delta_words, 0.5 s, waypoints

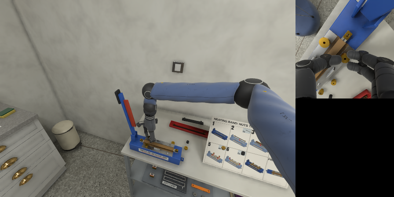R 11 679 573, 0 100 0, -28 0 96, 11, tips 0 -19 159, 15 14 161, -15 16 160. Camera 764, 0 54 84, 100 0 0

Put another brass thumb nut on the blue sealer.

R right 1 down 1 ccw 9 open 3t500498500i500502500m500502500
